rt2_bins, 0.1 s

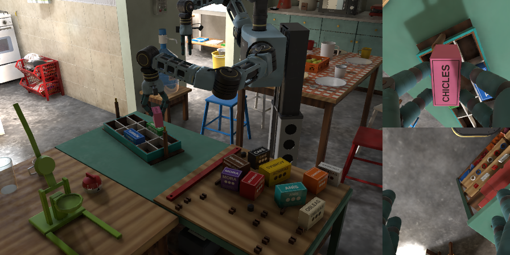R 385 -260 305, 0 0 -100, 0 100 0, 112, tips 19 -66 131, 19 66 131, -19 66 131, -19 -66 131. L 507 331 216, -7 -6 -100, 98 21 -8, 27, tips 19 21 130, 19 -22 131, -19 -22 131, -19 22 130. Base. Camera 372 1612 779, 0 -89 -45, -100 1 -2

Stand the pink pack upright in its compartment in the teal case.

0 128 128 128 128 128 128 0 128 128 128 128 128 128 128 128 128 128 128 128 135 108 122 126 129 138 227 128 128 128 128 128 128 128 128 128 128 128 128 128 128 128
